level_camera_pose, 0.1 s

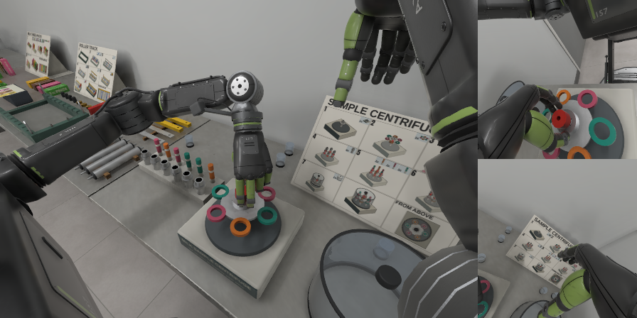R 169 128 328, 0 100 0, 67 0 74, 96, tips 15 -12 123, 21 106 124, 4 106 125, -13 107 122, -28 104 102. L 1 379 355, -1 100 1, -8 -1 100, 42, tips 15 -18 124, 24 -75 126, 6 -76 125, -10 -40 66, -22 -40 58. Base. Camera 550, -2 62 78, 100 3 0
R542532332500600500567500574096t500500500i500500500m500500500r500500500l500500500 L500595339499600501492499600042t500500500i500500500m500500500r500500500l500500500 B500500500

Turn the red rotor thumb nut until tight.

L500595339500600500453500588042i500499500l500500501
